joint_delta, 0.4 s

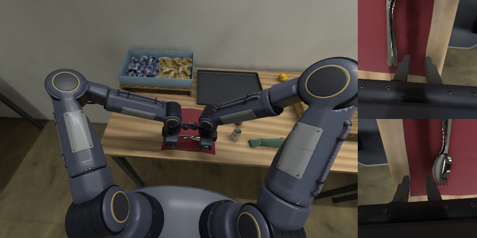R joints -4 44 20 118 -54 42 -22, 373 -77 40, 0 0 -100, 100 0 0, 28. L joints 17 60 52 116 -75 66 -8, 377 59 40, 0 0 -100, -100 1 0, 28. Torso joints 570. Base. Head 5 55. Camera 45 6 713, 57 5 -82, 9 -100 0

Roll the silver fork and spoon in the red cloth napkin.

R494533474495468470521500 L496524470500467478515500 B500500500 E500500
